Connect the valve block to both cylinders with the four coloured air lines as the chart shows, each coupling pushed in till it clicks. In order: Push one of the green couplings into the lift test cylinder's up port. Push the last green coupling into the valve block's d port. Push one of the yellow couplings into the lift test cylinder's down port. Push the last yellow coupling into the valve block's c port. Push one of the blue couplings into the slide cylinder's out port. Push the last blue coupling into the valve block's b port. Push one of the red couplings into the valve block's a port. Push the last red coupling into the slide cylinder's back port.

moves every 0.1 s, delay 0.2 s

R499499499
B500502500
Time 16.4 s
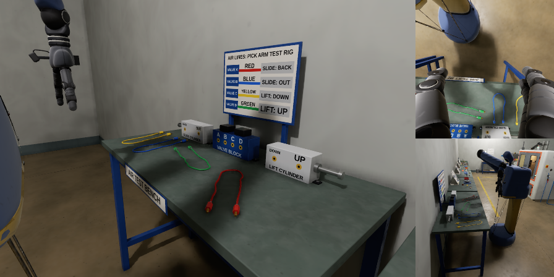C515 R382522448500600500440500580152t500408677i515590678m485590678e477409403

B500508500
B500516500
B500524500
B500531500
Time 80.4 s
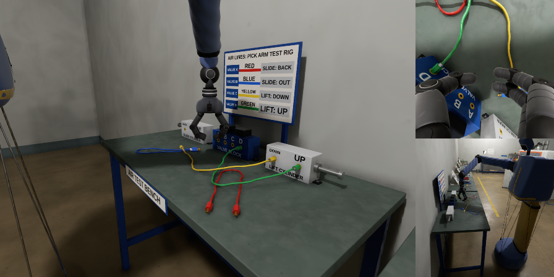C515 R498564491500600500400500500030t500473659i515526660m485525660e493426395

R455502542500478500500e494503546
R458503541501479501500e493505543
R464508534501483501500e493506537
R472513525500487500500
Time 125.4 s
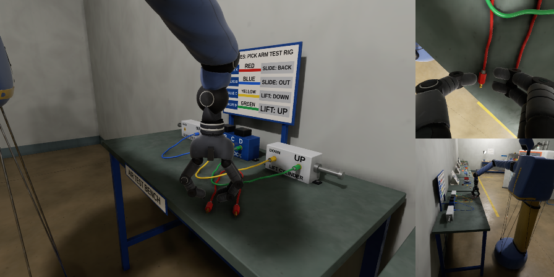C515 R503579389500600499600500491029t500473658i515525660m485525660e465443301

hold
R499498501
hold
hold
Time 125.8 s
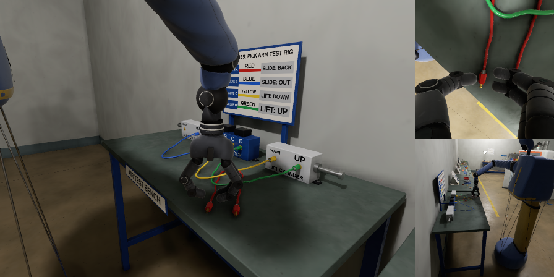C515 R503579389500600499600500491029t500473658i515525660m485525660e465443301

R499498500
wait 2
R498501500
R496504499
R496507498
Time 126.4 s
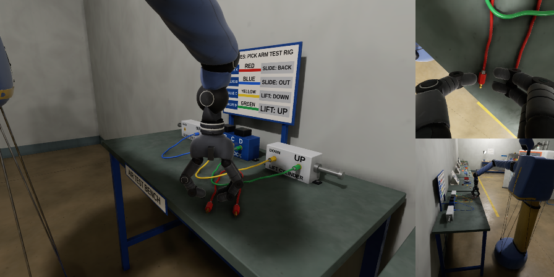C515 R503579389500600499600500491029t500473658i515525660m485525660e465443301

R497509498
R497508499
R498504500
R498501500
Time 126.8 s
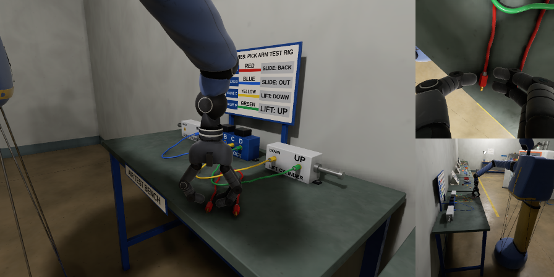C515 R502584388500600499600500491029t500473658i515525660m485525660e465444302

hold
hold
hold
R499497501t500504500i500495500m500495500
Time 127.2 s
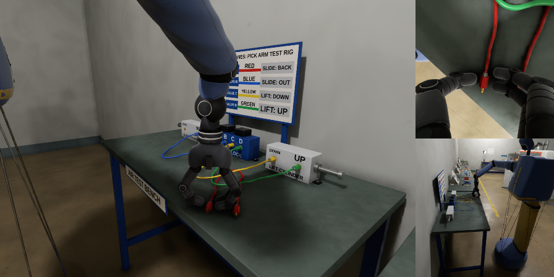C515 R502584388500600499600500491029t500473658i515525660m485525660e465444302

hold
Rt500504500i500495500m500495500
Rt500503500i500495500m500495500
Rt500503500i500495500m500495500
Rt500503500i500495500m500495500
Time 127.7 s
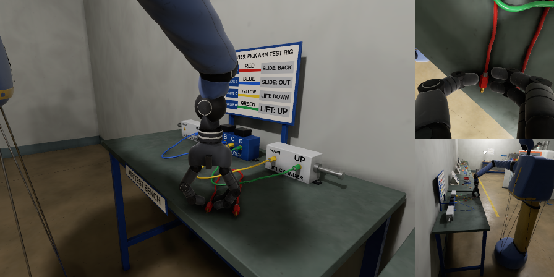C515 R502584389500600499600500491020t500477659i515520660m485520660e465444302

Rt500504500i500495500m500495500
Rt500504500i500495500m500495500
Rt500504500i500495500m500495500
Rt500501500i500495500m500498500
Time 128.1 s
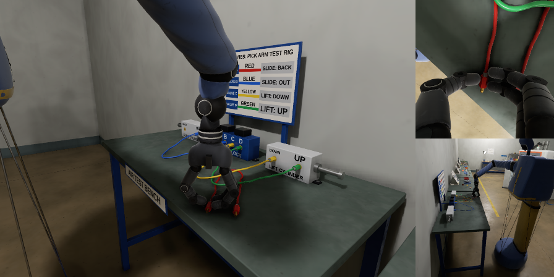C515 R502584389500600499600500491010t500482659i515514660m485514660e465444302

Ri500499500m500499499
Rt500507495i500495496m500494496
Rt500515491i500489493m500487493
Rt500520487i500484490m500483490
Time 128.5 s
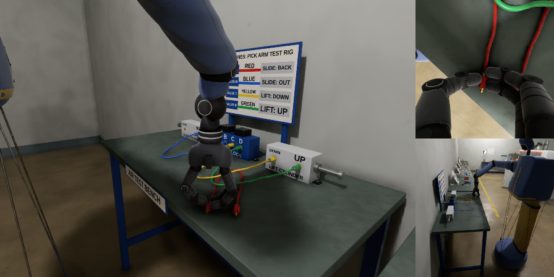C515 R502584389500600499600500491006t500482659i515511661m485512661e465444302

hold
Rt500520487
hold
hold
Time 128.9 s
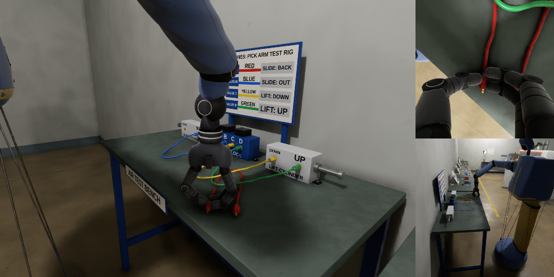C515 R502584389500600499600500491005t500484659i515510660m485512661e465444302

R498495500e500496499
R498492500
R499486500
R498479500500499500500
R496469498500495500500
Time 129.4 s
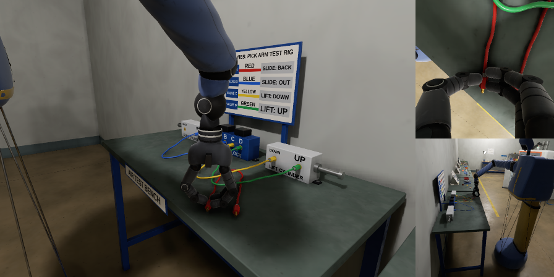C515 R502581388500600500600500491005t500484659i515510660m485512661e465443301

R495460496500491500500
R494452494500487500500
R492447493500485500500
R490446494499484500500
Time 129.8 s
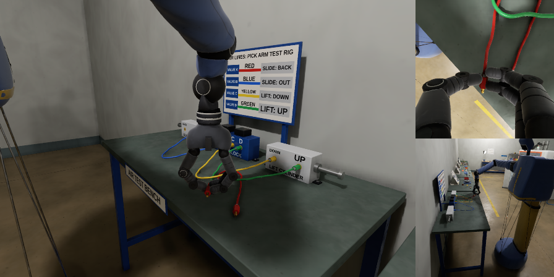C515 R501567387500600500600500501005t500484659i515510660m485512661e459440294

R489449496499484501500
R491466500499489501500
R495483502499494501500
R497490504499496501500
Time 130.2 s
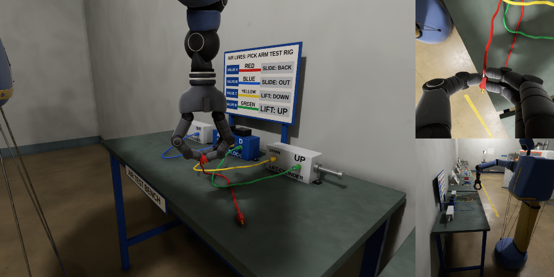C515 R497544385501600500597499525005t500484659i515510660m485512661e454438288

R496491503500497501500
R495491503500497500500
R495490502500497500500
R495490502500497500500
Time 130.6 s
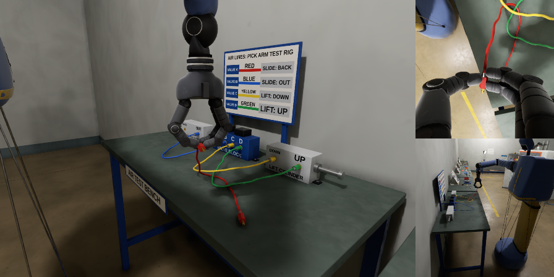C515 R496541386500600500596500529005t500484659i515510660m485512661e454438289

R496491503499497500500e500494500
R496491504500496500500
R496490504500496500500
R495491502500497500500
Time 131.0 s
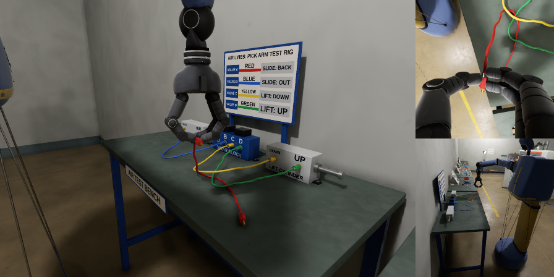C515 R495537387500600500594500535005t500484659i515510660m485512661e455436289

R495489504500496500500
R494487506500495500500
R493485508500495500500
R492486509500495501500e502481505
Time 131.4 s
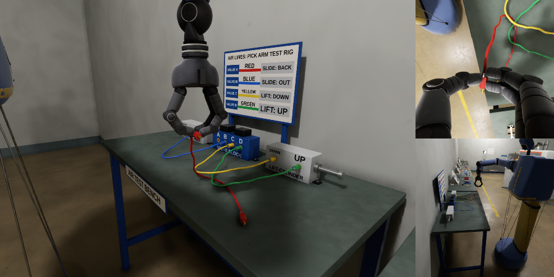C515 R493534388501600500592500540005t500484659i515510660m485512661e455434290

R492486509500494501500e503481505
R491483509500494500500e502479505
R490481510500493500500e502481504
R489478510500492500500e502483505
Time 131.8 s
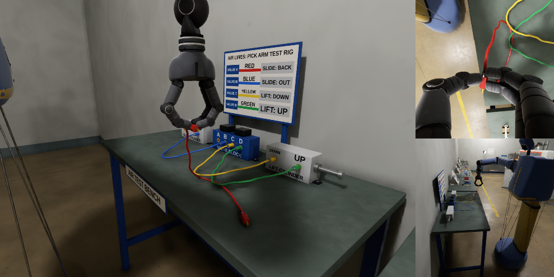C515 R491530391500600500589500546005t500484659i515510660m485512661e457428291

R488473513500491500500e502480505
R486470516500489500500e503476508
R485463519500488501500e504470512
R484456520500488501500e502465512
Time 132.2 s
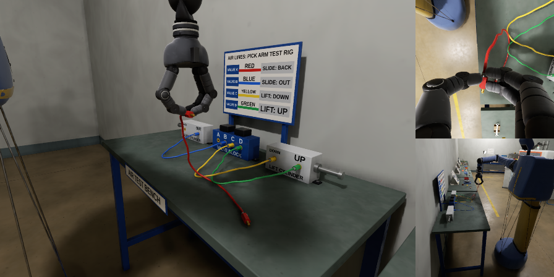C515 R487520396501600500582499557005t500484659i515510660m485512661e458417295

R483450522500488500500e500462512
R482448523500487501500e500461515
R482447524500487501500e499462516
R482446524500488501500e497461517
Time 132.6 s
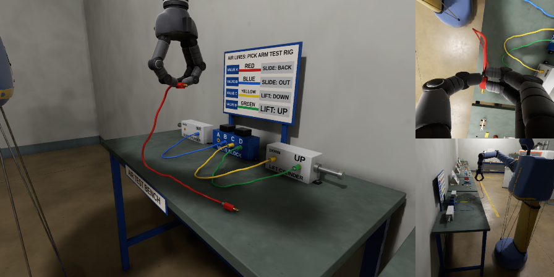C515 R480501405501600500570499571005t500484659i515510660m485512661e459399302

R483446525500489501500e495461517
R483447526500489501500e494462517
R483449526500489501500e494465518
R483452525500490501500e494469518
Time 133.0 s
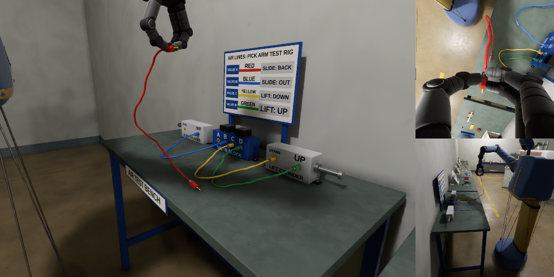C515 R472475417501600500554500584005t500484659i515510660m485512661e456379311

R486460522500491501500e495476513
R490471515501494501500e495484509
R494482508501497501500
R497492503
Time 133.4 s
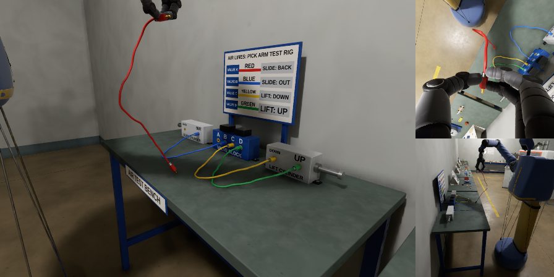C515 R467459425501600500543500590005t500484659i515510660m485513661e453366318

hold
hold
hold
hold
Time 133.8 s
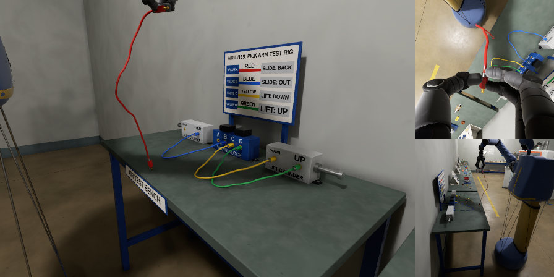C515 R466456426500600500542500591005t500484659i515510660m485512661e453365318

R497498501
R497498501
R497499501
hold
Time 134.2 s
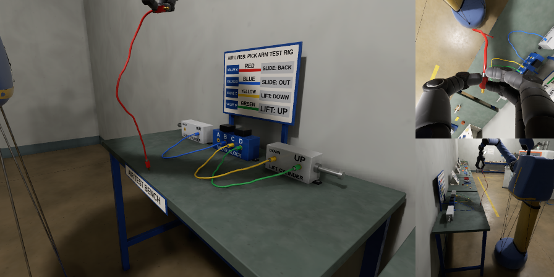C515 R466456427500600500542500591005t500484659i515510660m485512661e453365319

hold
R498498500
hold
hold
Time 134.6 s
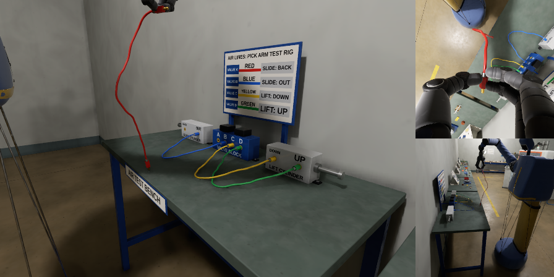C515 R466456427500600500542500591005t500484659i515510660m485513661e453365319

hold
hold
hold
hold
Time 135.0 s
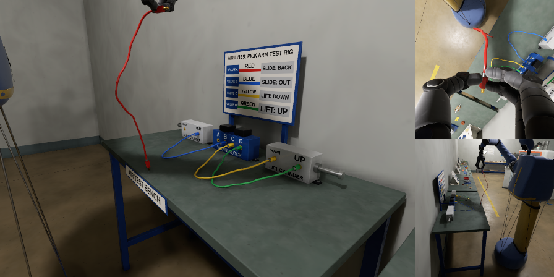C515 R466456426500600500542500591005t500484659i515510660m485513661e453365319

R495498510499497500500
R492497522499495500500
R490496539499492500500
R487494552498488501500e507473551
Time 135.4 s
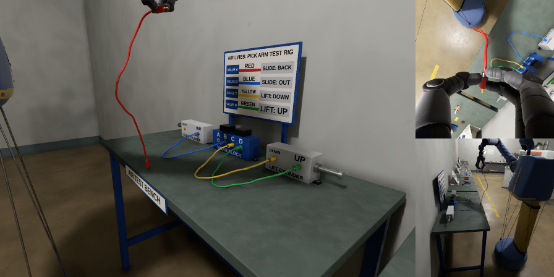C515 R465456429500600500539500592005t500484659i515510660m485512661e454362324

R485495560498486501500e506470561
R484495564498485501500e506475564
R485496564499485501500e504480566
R485497565499484501500e502484567
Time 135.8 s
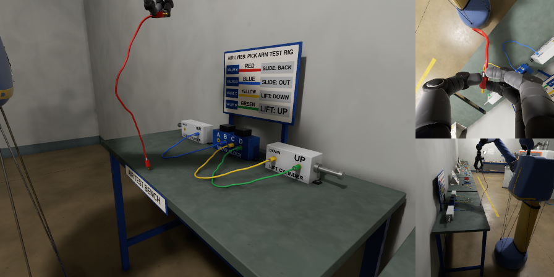C515 R459455456500600495519505598005t500484659i515510660m485513661e456348353

R486498564499485501500e500487568
R487500564499485500500e497490569
R487503565499485500500t500520487i500484490m500481490e495495569
R488507567499486500500e493499571
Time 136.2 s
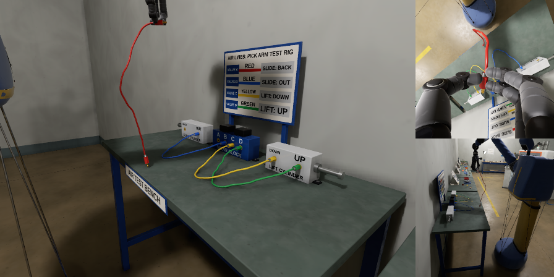C515 R453455485500600491496509599004t500484659i515510660m485512661e454340386

R491509567499486499500e491502571
R493509566499486499500e487504570
R493509564499486499500e483506568
R494510561499486499500e481508564
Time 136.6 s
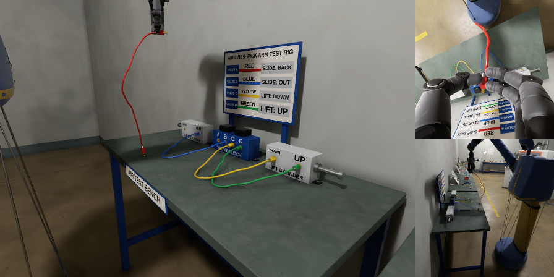C515 R449459514503599487474513596004t500484659i515510661m485512661e448339419

R499516548500488499500e487512552
R506524531500490499500
R515536508501492499500
R523546490501495499500
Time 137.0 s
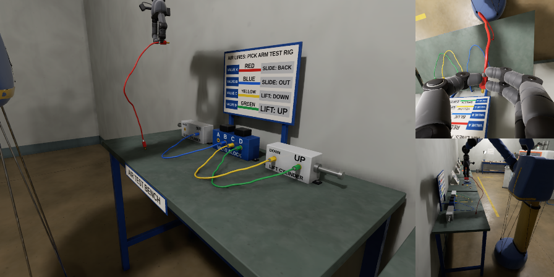C515 R449467536506599485457516589004t500484659i515510661m485512661e442344442

R526552481501496499500e527527497
R526553478501496499500e526526495
R524553478500496499500e526528495
R524552479500496500500e526530495
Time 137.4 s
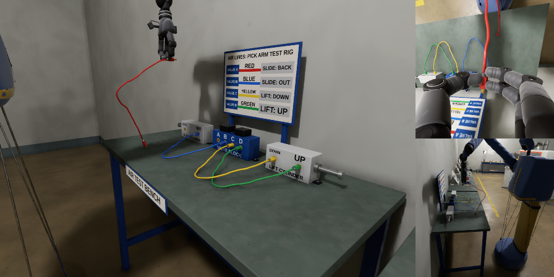C515 R458487531507599486451516586004t500484659i515510661m485512661e452355442

R524552479500497500500e525531495
R523553479501497499500e526535495
R523553479501496499500e532545490
R523552479500496499500e530546490
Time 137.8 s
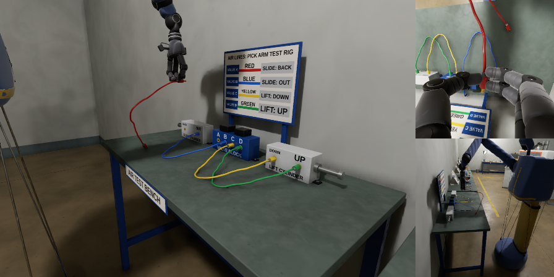C515 R471514520508599486446516583004t500484659i515510661m485512661e463368440

R524553478500497499500e523541494
R524554479500497499500e519537495
R523553480500496499500e517537497
R523552480500496499500e519542492
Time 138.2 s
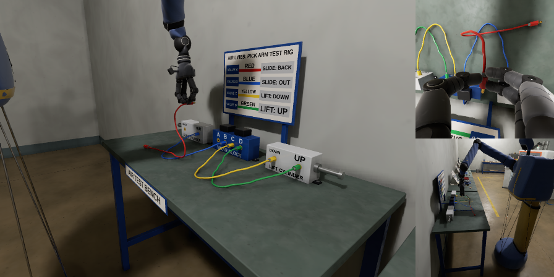C515 R481536512509599486442516580004t500484659i515510661m485512661e474386437

R522550483501497499500e524556484
R521548486501497499500e526567477
R519539494e520562481
R517528501e512551490
